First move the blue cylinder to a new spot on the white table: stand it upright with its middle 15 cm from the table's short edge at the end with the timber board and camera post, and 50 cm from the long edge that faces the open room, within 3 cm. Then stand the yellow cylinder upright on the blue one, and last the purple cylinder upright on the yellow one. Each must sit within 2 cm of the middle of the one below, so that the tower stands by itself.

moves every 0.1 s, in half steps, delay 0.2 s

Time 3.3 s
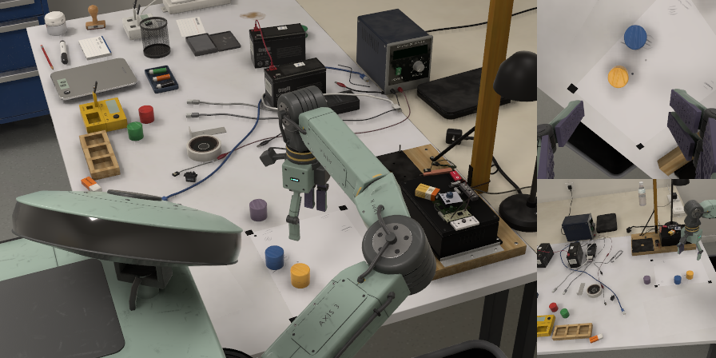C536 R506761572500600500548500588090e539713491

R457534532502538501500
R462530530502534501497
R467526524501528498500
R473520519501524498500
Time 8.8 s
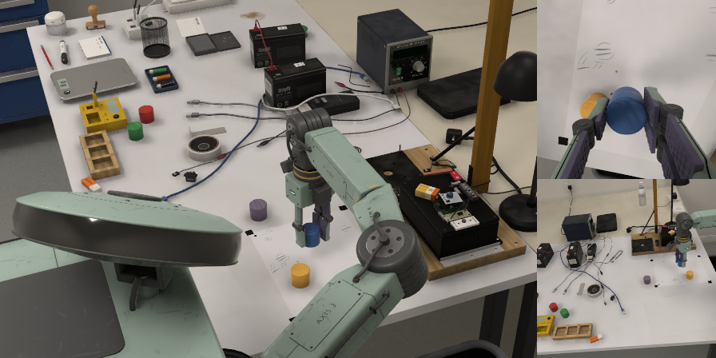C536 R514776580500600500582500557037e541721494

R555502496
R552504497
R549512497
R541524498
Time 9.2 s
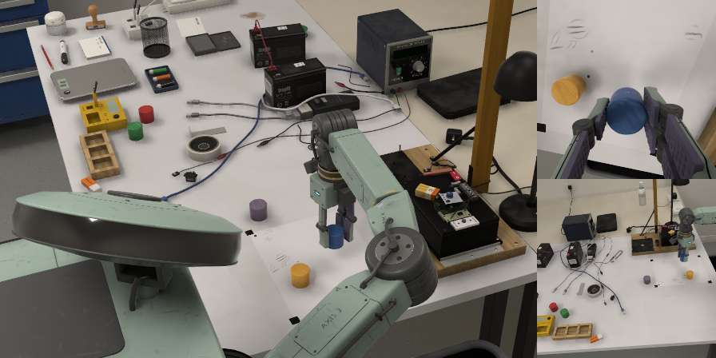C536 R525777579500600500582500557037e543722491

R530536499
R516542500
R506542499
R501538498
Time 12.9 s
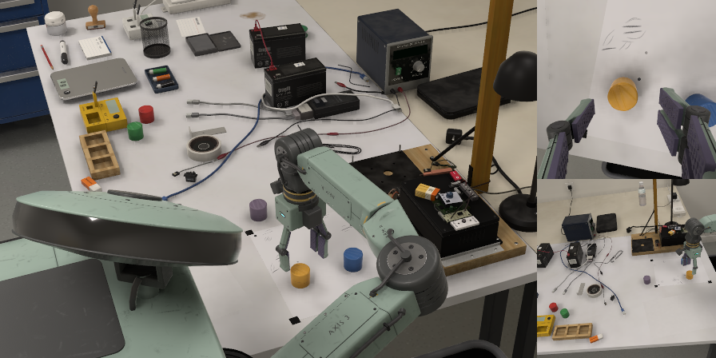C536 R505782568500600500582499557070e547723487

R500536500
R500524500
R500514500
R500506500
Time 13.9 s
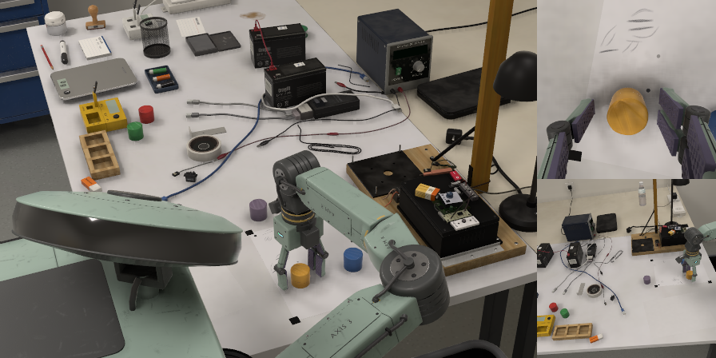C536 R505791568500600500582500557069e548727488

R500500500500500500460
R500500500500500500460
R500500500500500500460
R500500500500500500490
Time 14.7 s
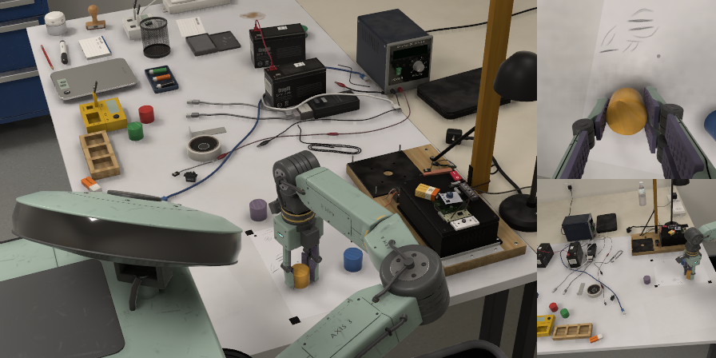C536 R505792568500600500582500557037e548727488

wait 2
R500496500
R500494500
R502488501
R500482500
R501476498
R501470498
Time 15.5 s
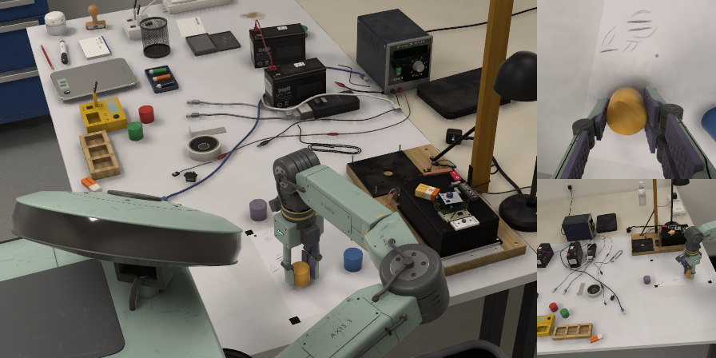C536 R505789568500600500582500557037e547726488

R501464498
R502456501
R507454504
R512458505
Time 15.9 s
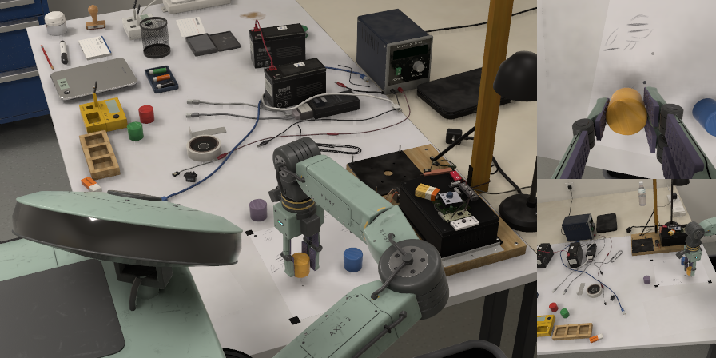C536 R505781568500600500582500557037e547723487

R524466509
R534476513
R540488515
R541496516
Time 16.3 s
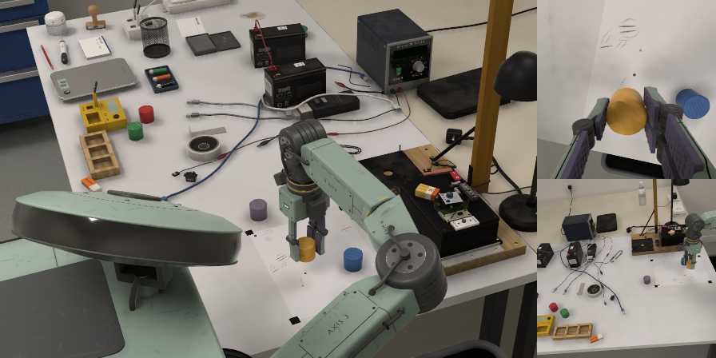C536 R510774569500600500582500557037e546720487

R540502518
R540502518
R541500519
R543500517
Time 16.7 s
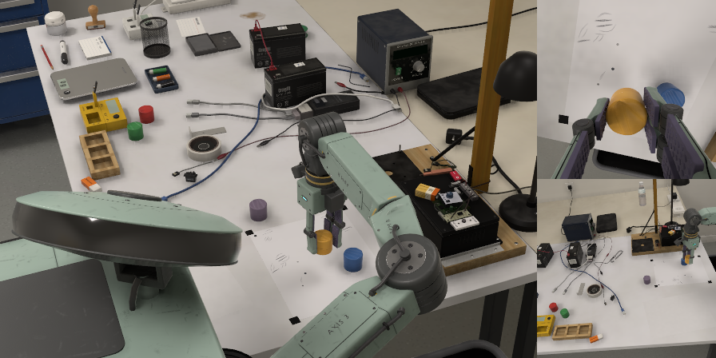C536 R520774573500600500582501557037e546722487

R543500517
R543502517
R537512518
R531522516
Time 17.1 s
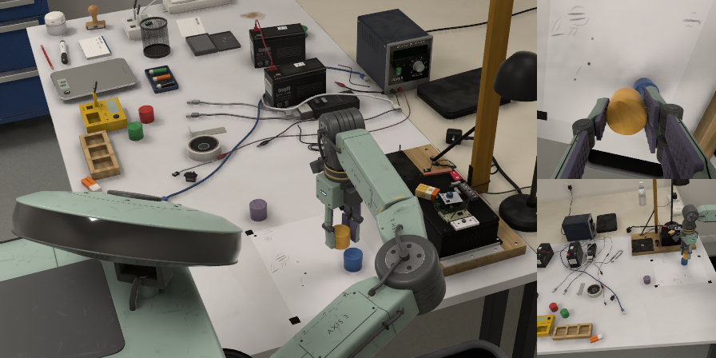C536 R528774577500600500582500557037e546723489

R519528511
R507530504
R500528500
R498522499
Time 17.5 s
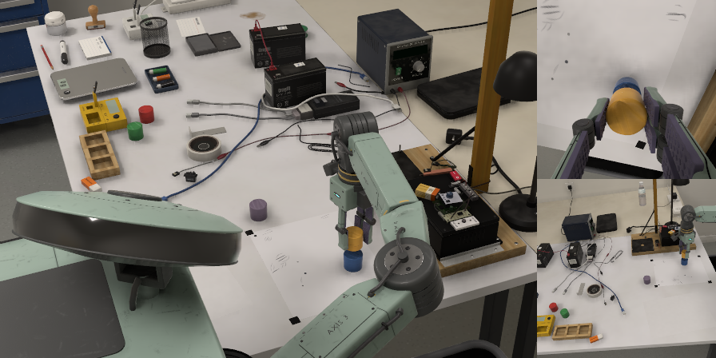C536 R532779579500600500582500557037e546726490

R500514500
R500508500
hold
hold
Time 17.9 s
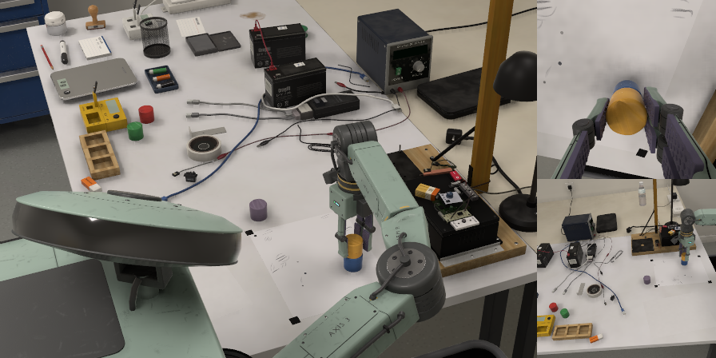C536 R532783579500600500582500557037e546728490

R500502500500500500533
hold
hold
hold
hold
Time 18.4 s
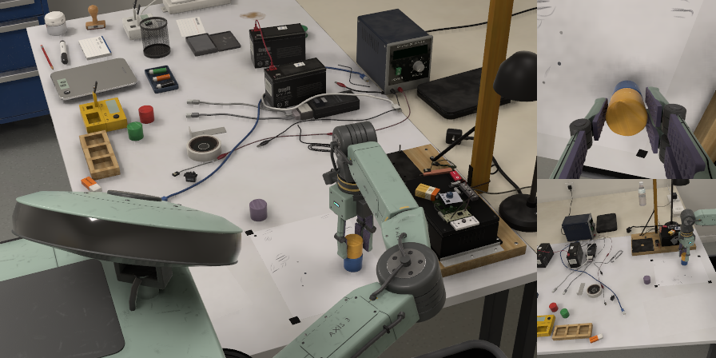C536 R532783579500600500582500557048e547728490

hold
hold
hold
hold
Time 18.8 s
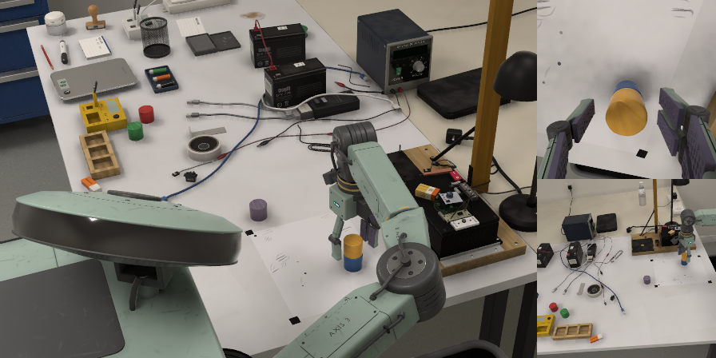C536 R532783579500600500582500557070e547728490

hold
R500496500
R500492500
R500482500
R501474498
R501466498
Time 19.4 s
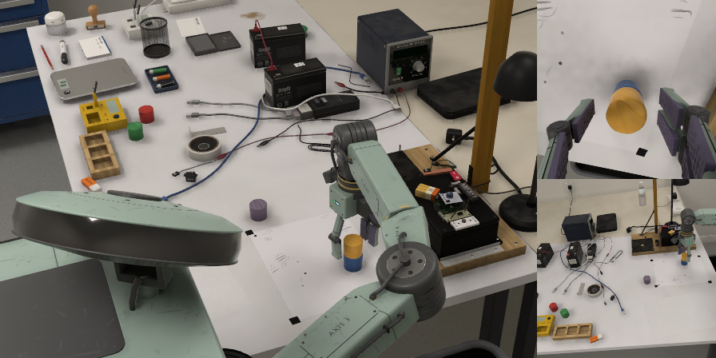C536 R532781579500600500582500557070e546727490

R500458500
R493448505502502501500
R485444511502504501500
R470460527504510501500
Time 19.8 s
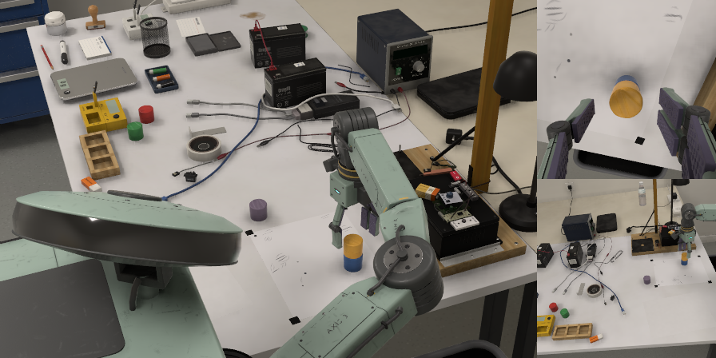C536 R532772579500600501582500557070e545723490

R455478541506514502500
R446494546507516504500
R446500546509518502500
R446502546509520502500
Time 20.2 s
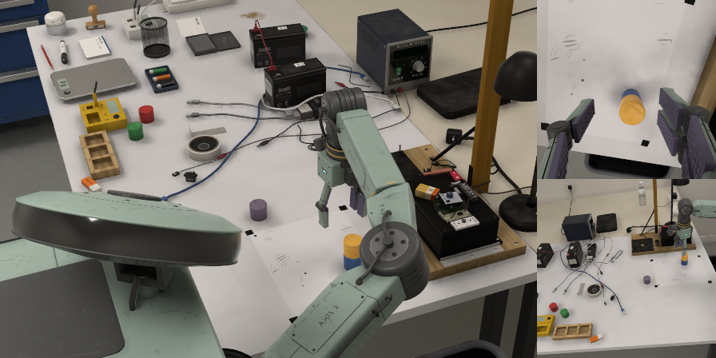C536 R523766586498600504587499549070e539721496

R447500544509520502500
R447498544509518502500
R447498544509518502500
R446500546510518503500
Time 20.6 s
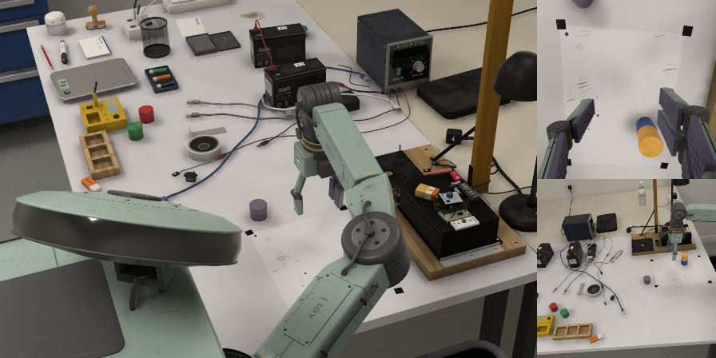C536 R512766596498599510593498536070e532721503

R447502544510518503500
R446502546509518502500
R445502548509518502500
R446500549509518502500
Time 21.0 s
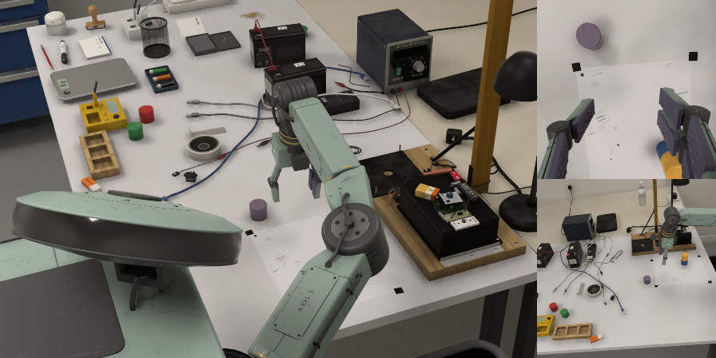C536 R500766606498599517597498523070e524722509

R450502544509518502500
R450510541509516502500
R456518537509516502500
R467528530506512502500
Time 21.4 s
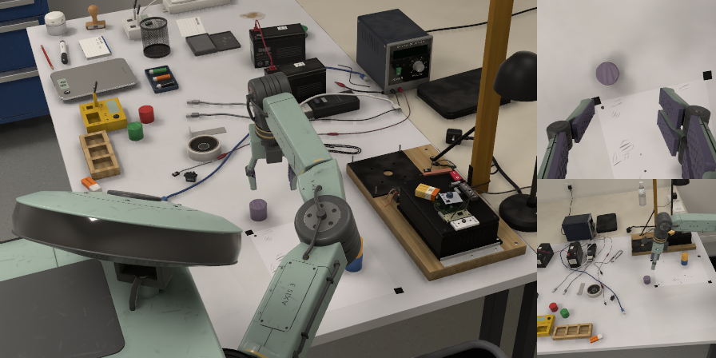C536 R488768617499597523600499509070e514723516

R477534525506508502500
R486532517
R488524511
R492516506
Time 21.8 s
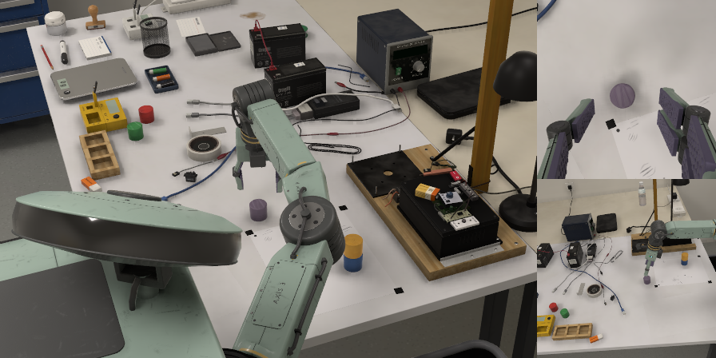C536 R484774621499597526600500503070e510727519

R496510505
hold
R499502502
hold
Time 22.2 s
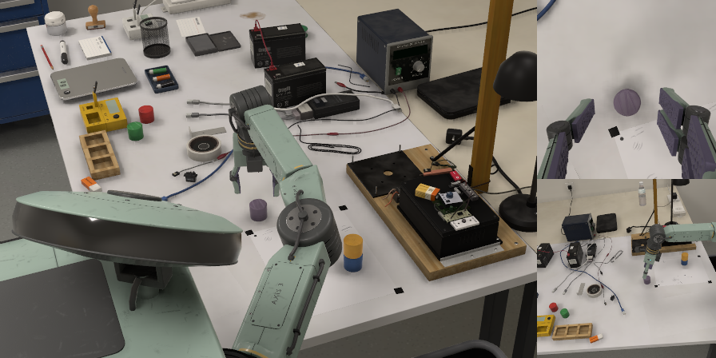C536 R483776622499596526600500504070e509728520

hold
R503506500
R503514500
R502524501
R500532500
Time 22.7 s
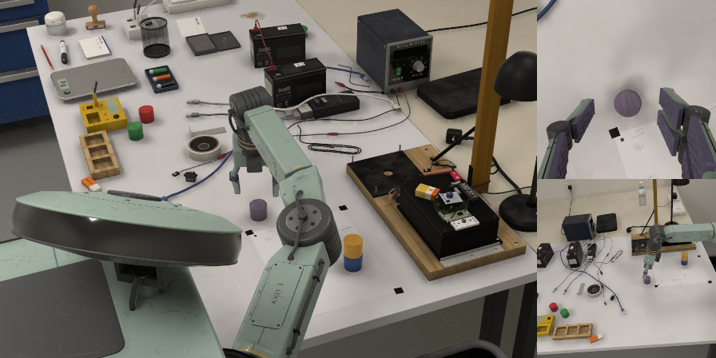C536 R483777622499596526600500504070e509729520

R500536500
R500538500
R500536500
R498534499
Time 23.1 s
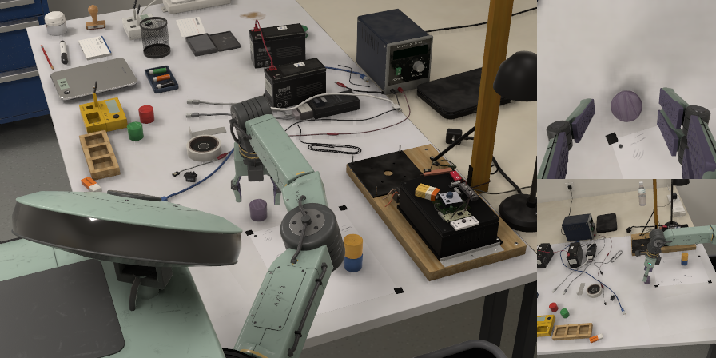C536 R483784622499596526600500504070e511732520

R500528500
R500518500
R500508500
hold
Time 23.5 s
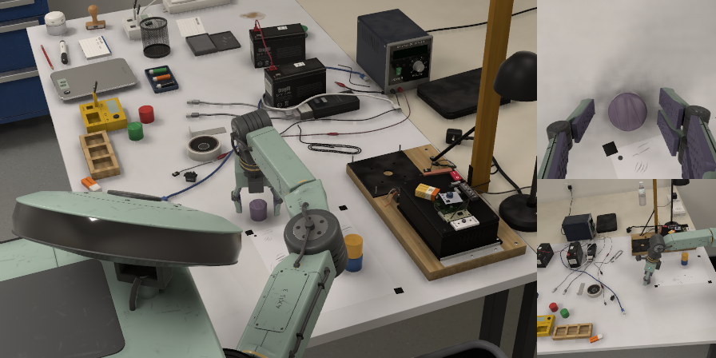C536 R483790622499596526600500504070e512735520

hold
hold
R500500500500500500460
R500500500500500500460
R500500500500500500460
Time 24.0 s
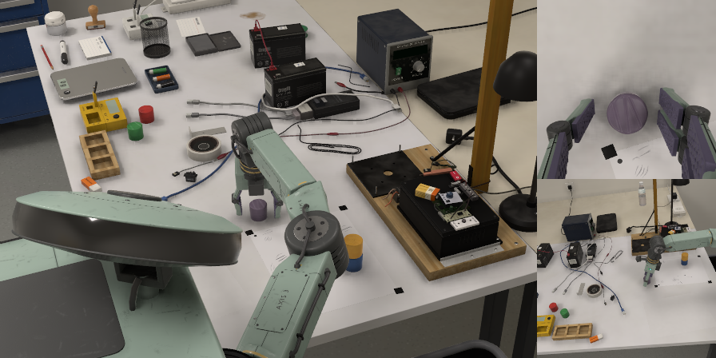C536 R483791622499596526600500504070e512735520

R500500500500500500460
R500500500500500500460
R500500500500500500460
R500500500500500500461
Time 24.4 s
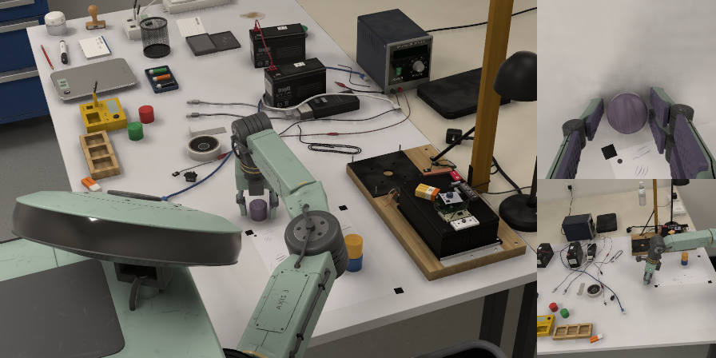C536 R483791622499596526600500504042e512735520

hold
hold
hold
R500496500
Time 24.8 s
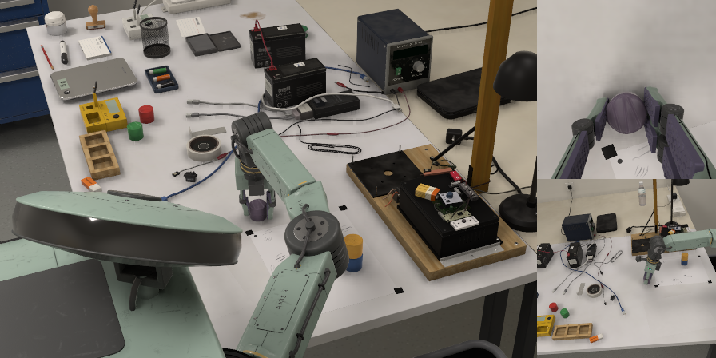C536 R483791622499596526600500504037e512735520

R500492500
R500484500
R500476500
R502466501
R502460501
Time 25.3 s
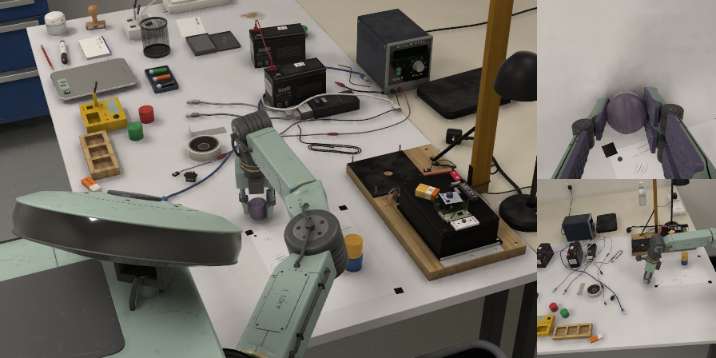C536 R483788622499596526600500504037e511733520

R504452495
R507448488
R524450478
R536460470
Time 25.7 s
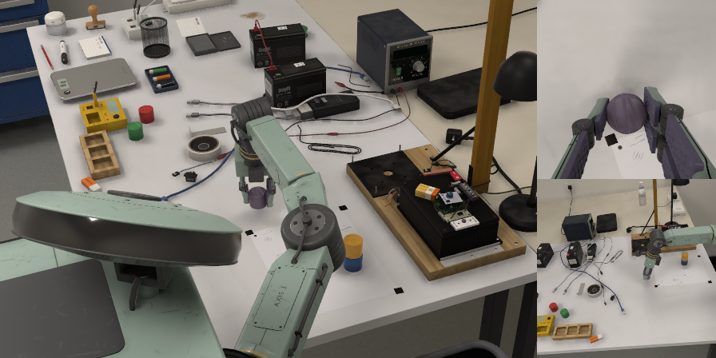C536 R484780622499596527600500504037e511729519

R546466463
R546474460
R549480460
R550482459
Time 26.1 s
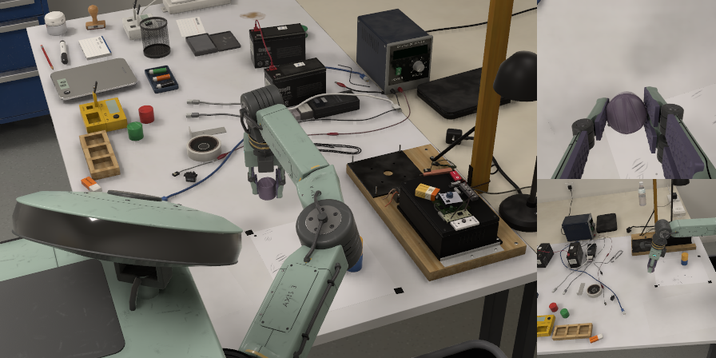C536 R491771615499596527600500503037e521724512

R550482459
R549482457
R549484457
R550486456
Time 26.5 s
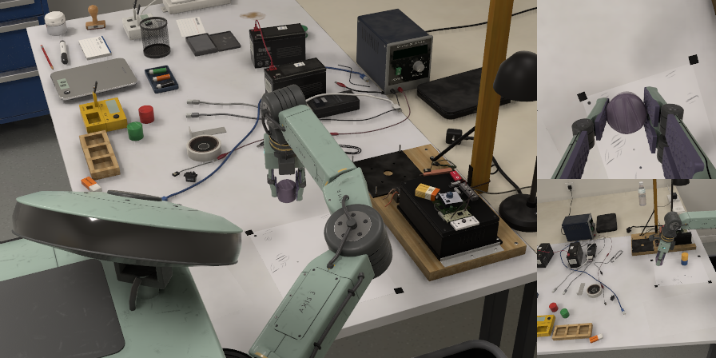C536 R502767606499596527600500503037e531720503

R550488456
R550490456
R549496457
R549500457
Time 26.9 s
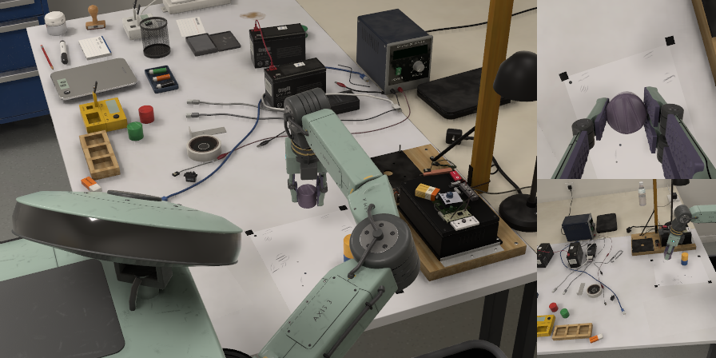C536 R512764596499596527600500504037e540718493

R550500456
R550500456
R550502459
R546502463
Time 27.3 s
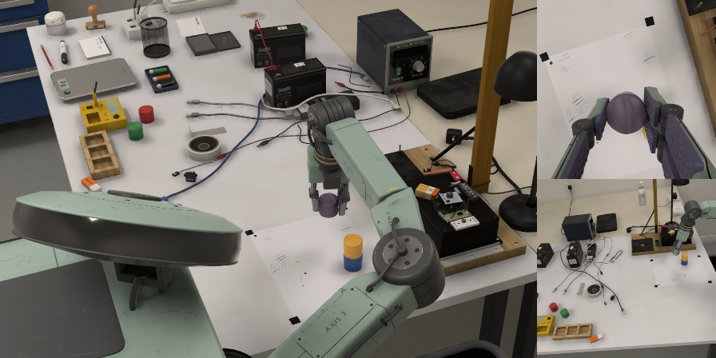C536 R523764587499596527600500503037e547718483

R536510470
R526518478
R515524489
R505524497
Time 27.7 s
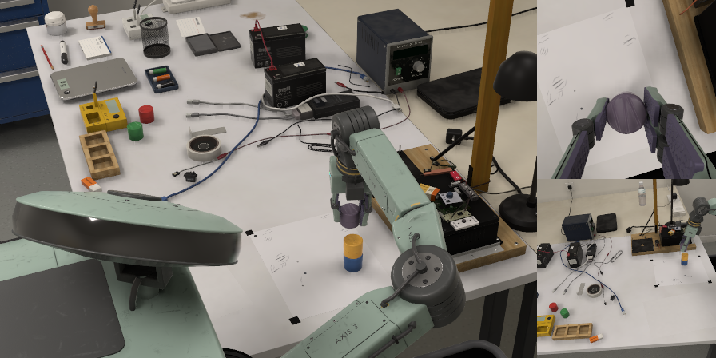C536 R532765580499596527600500504037e552719475

R500518500
R500512500
hold
hold
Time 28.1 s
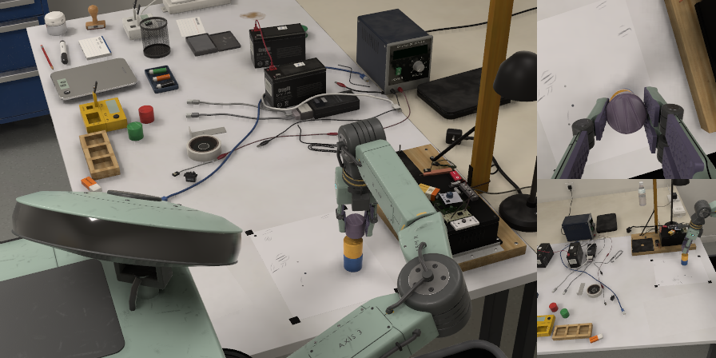C536 R533770579499596526600500504037e553721475

hold
R498502499
R497506497
R494512498
R496514499
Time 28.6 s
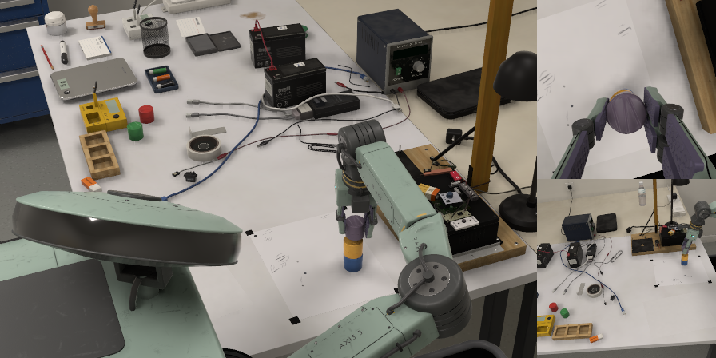C536 R533771579499596526600500504037e553721475

R497512500
R499510502
R500506500
R500504500
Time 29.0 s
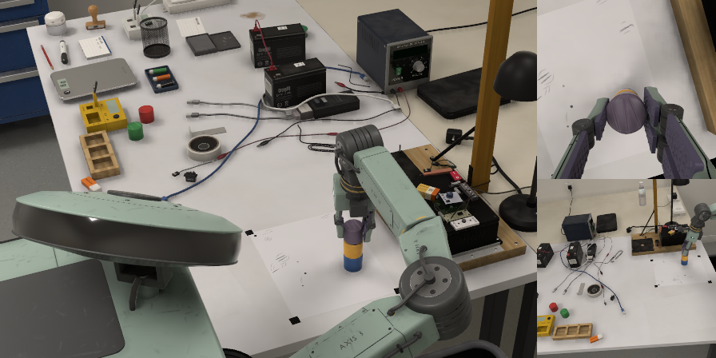C536 R532773578499596526600500504037e553722475

hold
hold
R500504500500500500532
hold
hold
